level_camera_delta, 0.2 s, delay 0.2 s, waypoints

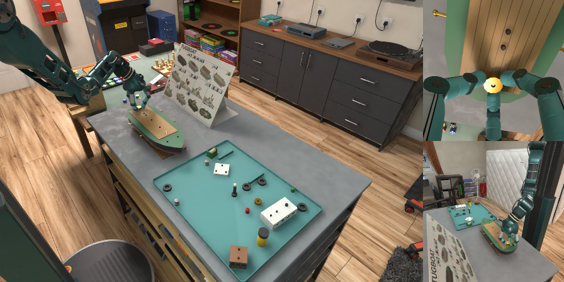R -342 650 1068, -1 100 0, -91 -1 -41, 22, tips 0 -20 152, 16 9 151, -17 10 152. Base. Camera 1586, 0 63 78, 100 0 0

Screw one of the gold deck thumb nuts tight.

R501501500501421500496t500503499i496498499m505497498 B500500500
